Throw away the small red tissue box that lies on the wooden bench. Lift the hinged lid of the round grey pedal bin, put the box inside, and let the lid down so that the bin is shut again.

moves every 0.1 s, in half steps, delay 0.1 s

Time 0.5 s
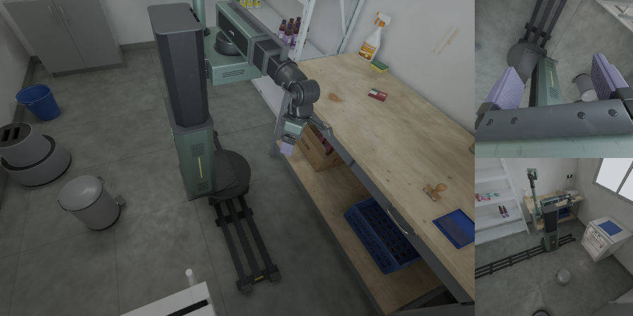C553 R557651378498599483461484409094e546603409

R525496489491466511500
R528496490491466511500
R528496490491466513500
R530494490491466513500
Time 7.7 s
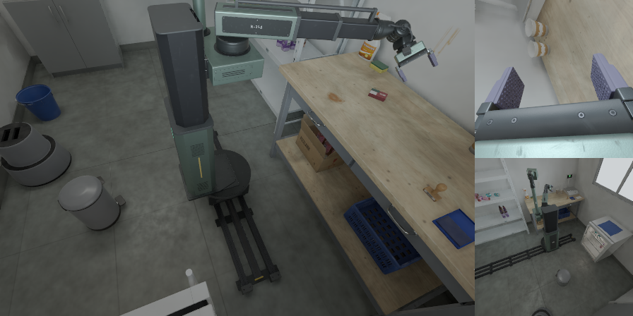C553 R696628466553552433426566493094e645602498

R523498557483476517500
R523498559483476517500
R521498559483476517500
R519498561483476517500
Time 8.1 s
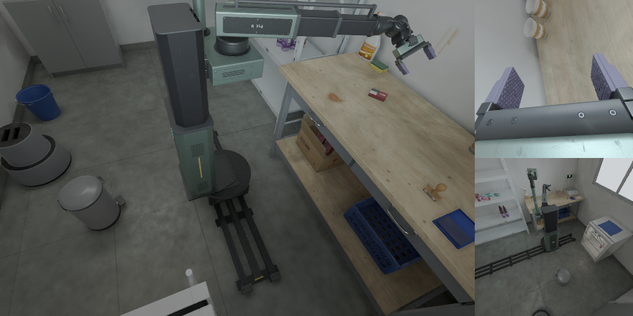C553 R700628477557551436421555473094e648603507

R519498561483476517500
R517498561483476517500
R515498561483476517500
R515498561483476515500
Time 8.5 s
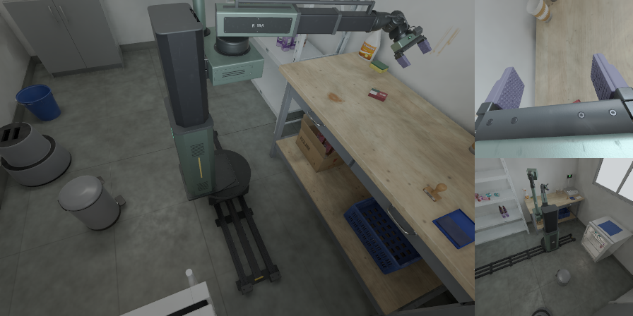C553 R705627493563551441422537449094e649603517

R515498563483476515500
R513498563481476515500
R511500563481476515500
R511500563481478515500
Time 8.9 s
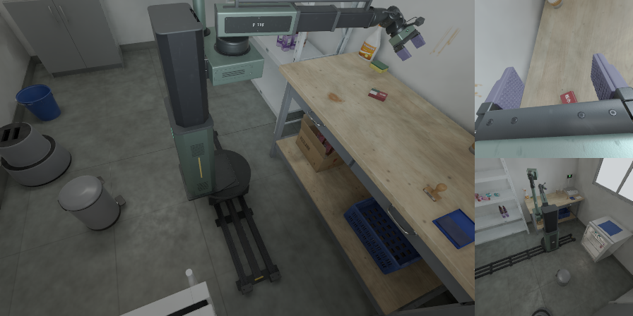C553 R707627507567550445430519432094e650603528

R510500566481478515500
R508500566481476515500
R505500564481476513500
R504500546486484509500
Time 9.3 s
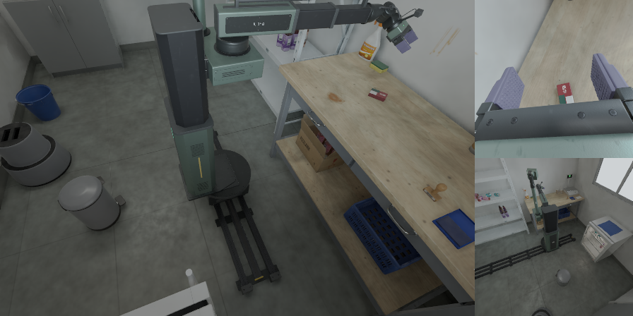C553 R709627520570550449440503420094e650603538

R503500520
R502500504500498500500
R500500500
hold
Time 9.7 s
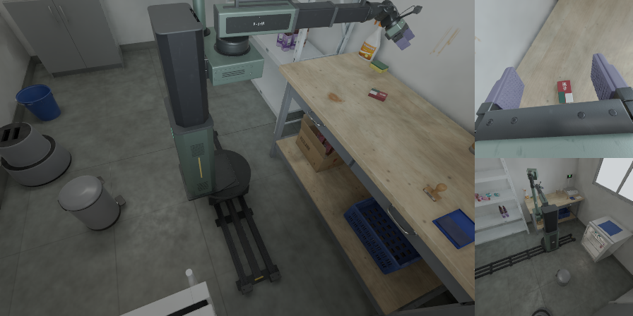C553 R709627522571550450443500418094e650603540

R500504500
R500510500
R500520500e500518500
R500528500e500528500
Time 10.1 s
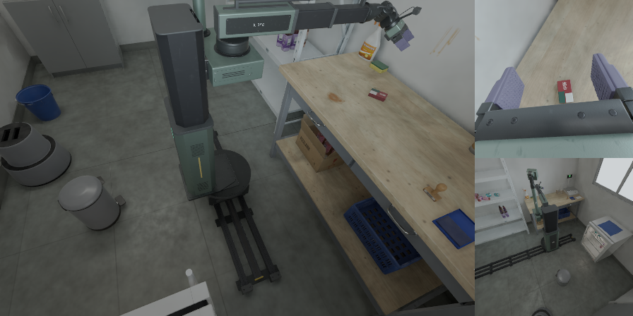C553 R709629522571550450443500418094e650605540

R500538500e502536500
R500546500e502542500
R500554500e504544498
R500554500e504544498
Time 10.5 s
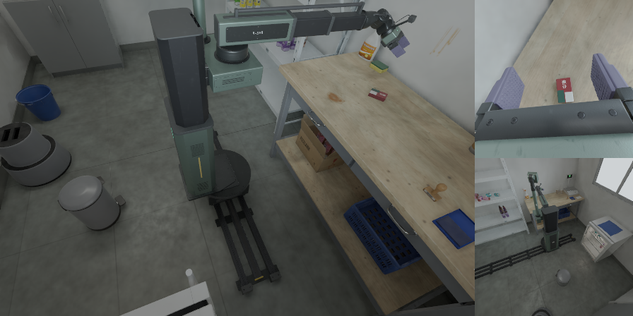C553 R709638522571550451443500418094e650614540

R500552500e502542500
R500552500e502542500
R500550500e502542500
R500550500e502542500
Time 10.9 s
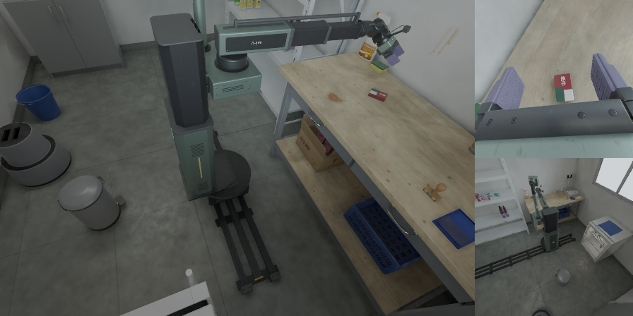C553 R709650522570551451443500418094e651624540

R500552500e502542500
R500552500e502542500
R500552500e502542500
R500550500e502542500
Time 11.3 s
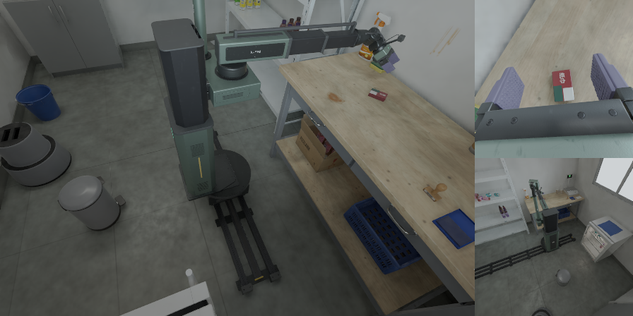C553 R709659522570551451443500418094e651634540

R500550500e500542500
R500548500e500542500
R500550500e502542500
R500552500e502542500
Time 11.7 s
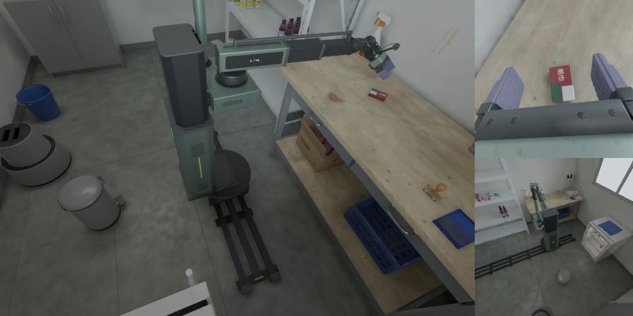C553 R709669522570551451443500418094e651644540

R500550500e502542500
R500550500e502542500
R500550500e500542500
R500550500e502542500
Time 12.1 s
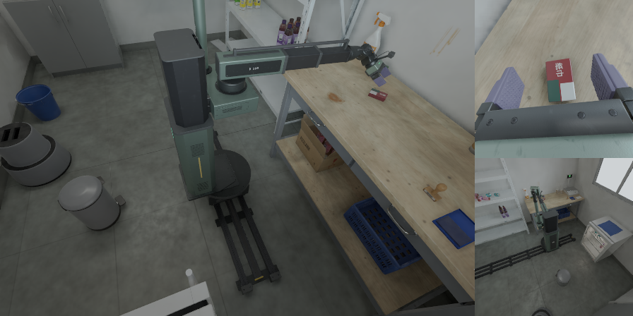C553 R709680522570551451443500418094e651654540

R500546500e500542500
R500540500e498542502
R500530500e498534502
R500518500e500520500
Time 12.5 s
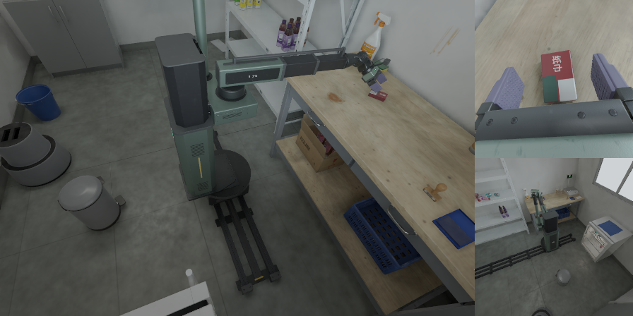C553 R709687522571550450443500418094e650663540

hold
hold
hold
hold
R525512485504498508500
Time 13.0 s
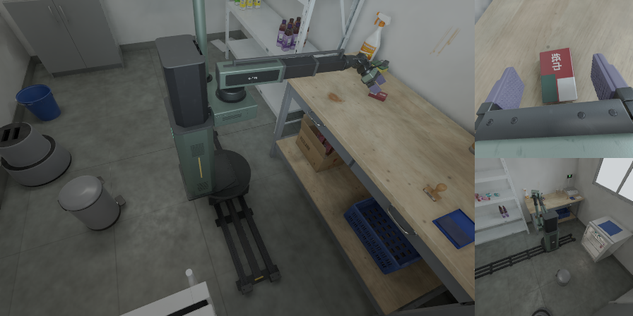C553 R709688522571550450443500418094e650664540

R546522469509496514500
R546526469511496515500
R531524482511496515500
R519522489511496513500
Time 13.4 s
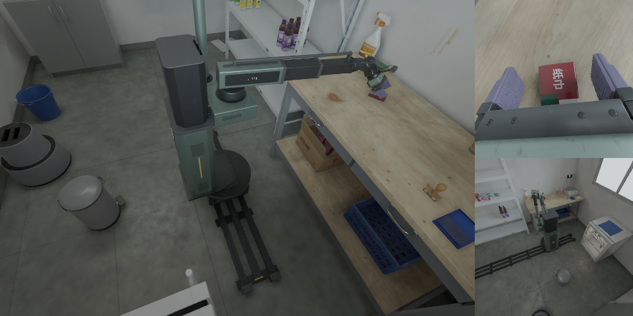C553 R719694517566561457445500416094e661664533

R510520495509498514500
R500518498507500512500
R498516500507500512500
R498510500
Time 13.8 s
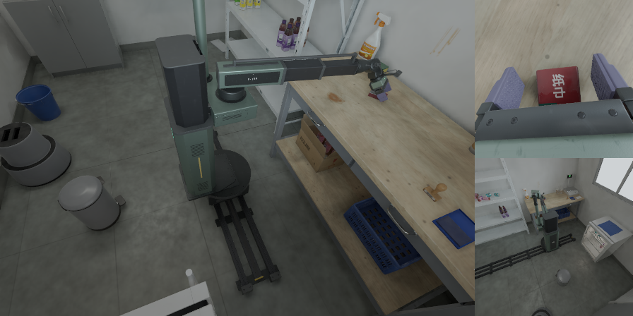C553 R719697516561568460446500416094e665664531

R498504500502500502500
hold
R500500500
R502500502500500500460
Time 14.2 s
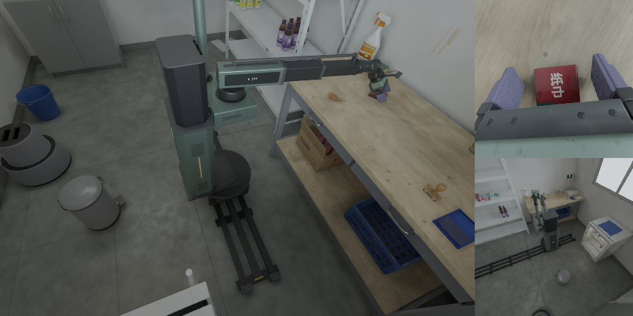C553 R719698516561569461446500416094e665664531

R500500502500500500460
R500500500500500500460
R500500500500500500460
R500500500500500500460
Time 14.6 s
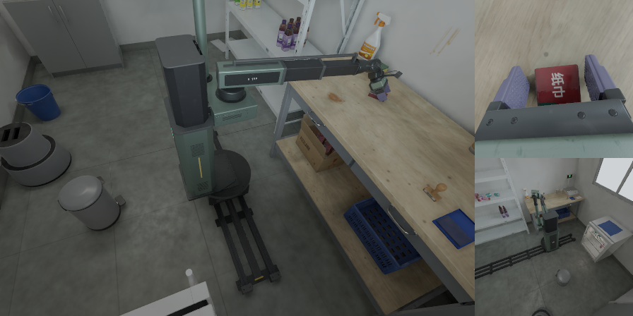C553 R719698516561569461446500416057e665664531

R500500500500500500460
R500500500500500500490
R500500500500500500490
R500500500500500500490
R500500500500500500490
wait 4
R500494500
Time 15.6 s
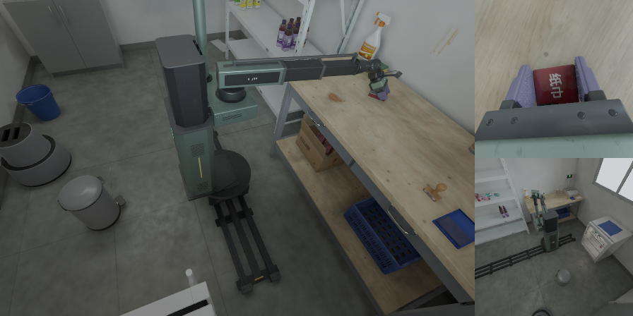C553 R719698516561569461446500416054e665664531

R500482500e500482500
R500466500e500468500
R500454500e498458502
R500450500e498456502
